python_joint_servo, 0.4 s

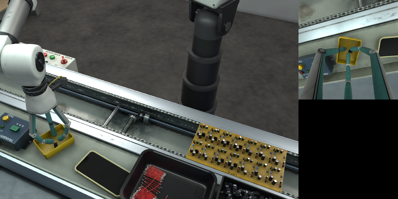R joints 67 32 -86 73 -107 76 154, 568 -120 28, 0 0 -100, 37 93 0, 15, tips 0 -14 200, 12 7 199, -11 6 199. Torso joints 417. Base. Camera 735 469 730, -49 -51 -71, -72 69 0
arm.servo_j([1.165, 0.552, -1.503, 1.274, -1.871, 1.327, 2.694])
arm.gripper.move(0.015)
arm.move_thumb(0.000, -0.014, 0.200)
arm.move_index(0.012, 0.007, 0.199)
arm.move_middle(-0.011, 0.006, 0.199)
torso.move(0.417)
base.move(0.000, 0.000, 0.000)

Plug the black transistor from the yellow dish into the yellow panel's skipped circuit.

arm.servo_j([1.157, 0.538, -1.504, 1.243, -1.875, 1.314, 2.680])
arm.move_thumb(0.000, -0.013, 0.200)
arm.move_middle(-0.012, 0.007, 0.200)
